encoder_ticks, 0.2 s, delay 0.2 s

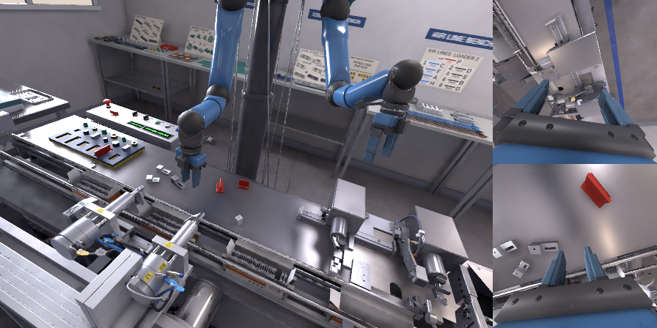R joints 21 14 87 -1 -101 24, 492 -379 968, -1 -1 -100, 71 70 -1, 36. L joints -5 39 87 0 -113 28, 661 161 1185, 21 -2 -98, -38 92 -10, 94. Torso joints 845. Base. Camera 1152 -386 1523, -78 24 -58, 20 97 12
2289,2210,3038,2038,894,2321,36,1986,2490,3033,2046,759,2372,94,845,0,0,2048

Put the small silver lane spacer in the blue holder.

2163,2305,2890,2045,949,2568,36,1986,2490,3033,2047,759,2372,94,845,0,0,2048
